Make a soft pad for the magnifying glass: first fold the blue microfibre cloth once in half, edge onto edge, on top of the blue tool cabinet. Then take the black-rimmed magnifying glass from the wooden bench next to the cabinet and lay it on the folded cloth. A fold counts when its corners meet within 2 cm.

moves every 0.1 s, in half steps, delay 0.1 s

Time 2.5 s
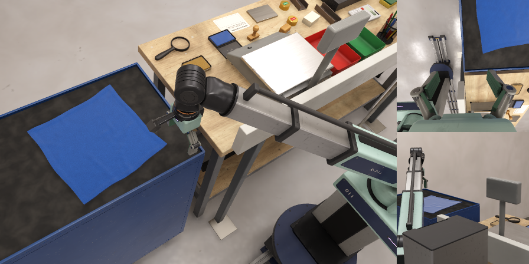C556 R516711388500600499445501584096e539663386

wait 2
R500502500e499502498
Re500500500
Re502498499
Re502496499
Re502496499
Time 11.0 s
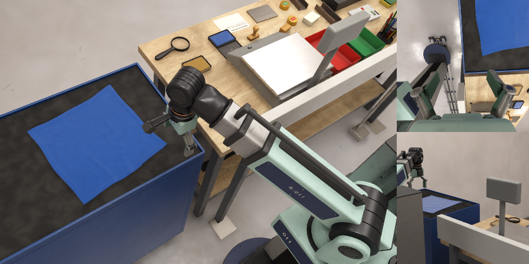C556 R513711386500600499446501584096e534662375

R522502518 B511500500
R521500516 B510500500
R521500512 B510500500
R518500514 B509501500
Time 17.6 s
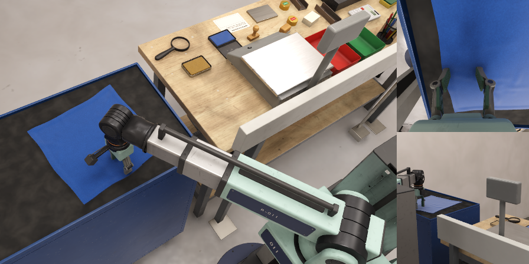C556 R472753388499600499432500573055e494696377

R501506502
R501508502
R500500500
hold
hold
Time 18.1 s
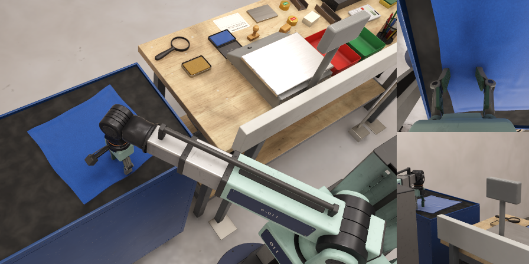C556 R472753388499600499432501573055e494696377

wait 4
R501502502
R501504502
hold
R500504500
hold
R498506501500500500497
hold
R497504504500500500504
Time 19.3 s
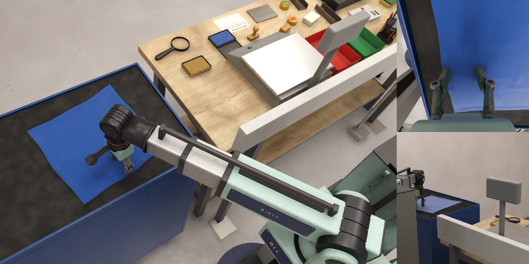C556 R472753388499600499432501573055e494696377

hold
R495506504500500500505
R495506504
R494506505502500499506
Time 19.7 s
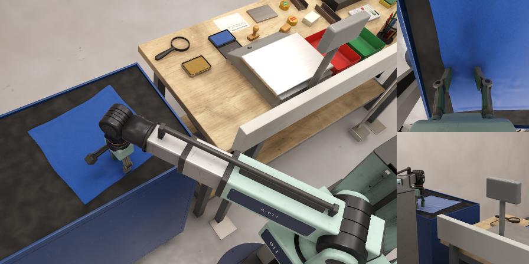C556 R472753388500600498432501573045e494696378

R494506505
R494506505500500500506
hold
R495506504500500500506
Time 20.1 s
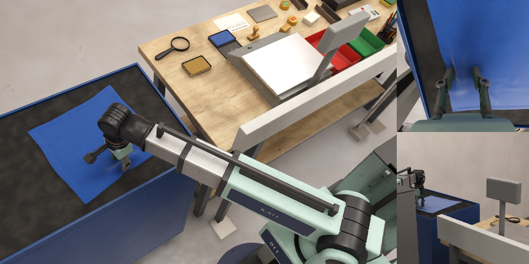C556 R471753389500600499432501573038e493696378

R495506504
R495506504500500500506
R494506505
R494506505500500500506
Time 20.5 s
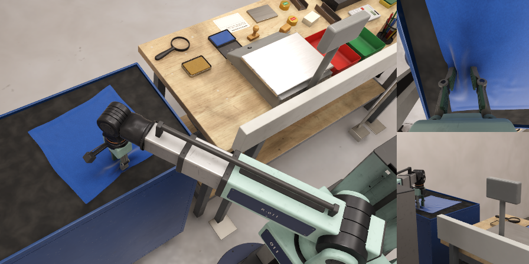C556 R470753390500600499432501573031e493696379

R494506505
R495506504500500500497
R495506504
R495506504501500502496
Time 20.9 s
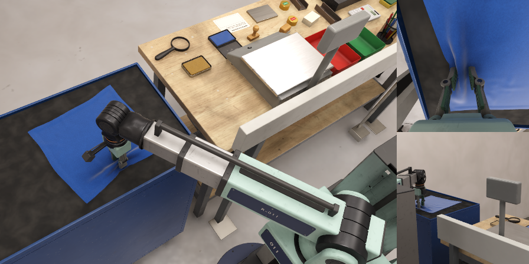C556 R470753390500600499432501573025e492696379

R494506505
R495504504500500500496
R494506505
R495506504500500500497
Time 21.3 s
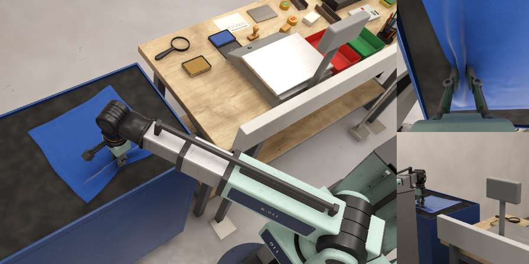C556 R469753391500600499432501573017e492696380

R495506504
R495504504500500500496
R494506505
R495506504500500500497
